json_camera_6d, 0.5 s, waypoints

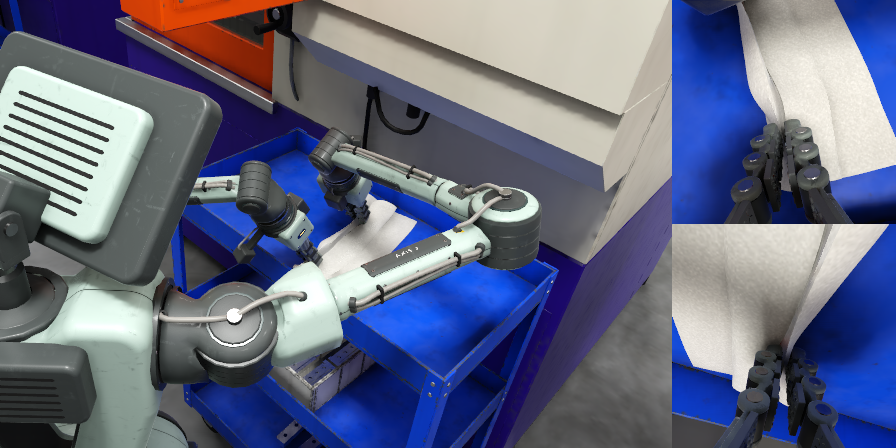R 45 -18 1203, 22 41 88, -86 -34 37, 5. L -45 59 1085, 30 46 84, 75 42 -50, 4. Camera 1450, 10 -80 -60
{"right": {"position": [0.045, -0.018, 1.203], "rotation": [-0.459, 0.842, -0.281, -0.861, -0.344, 0.375], "gripper": 0.005}, "left": {"position": [-0.045, 0.059, 1.085], "rotation": [0.582, -0.783, 0.217, 0.755, 0.422, -0.502], "gripper": 0.004}}

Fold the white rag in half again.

{"right": {"position": [0.045, -0.032, 1.196], "rotation": [-0.482, 0.832, -0.273, -0.852, -0.373, 0.368], "gripper": 0.000}, "left": {"position": [-0.047, 0.045, 1.078], "rotation": [0.588, -0.779, 0.219, 0.761, 0.440, -0.477], "gripper": 0.005}}
